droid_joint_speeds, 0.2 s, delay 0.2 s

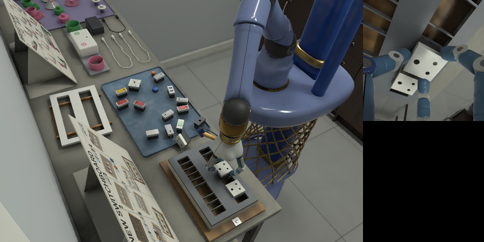R joints -10 37 30 99 -22 50 -130, 461 262 83, -1 1 -100, -100 -1 1, 45, tips 0 -27 146, 28 17 146, -27 16 147. Torso joints 523. Base. Camera 891 677 927, -36 -57 -74, -87 49 5

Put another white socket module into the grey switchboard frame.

[-0.02, 0.04, -0.02, 0.00, -0.02, -0.04, 0.02, 0.79, 0.000, 0.000, 0.000, 0.000, 0.000, 0.000, 0.000, 0.000, 0.000, 0.000, 0.000, 0.000, 0.00]
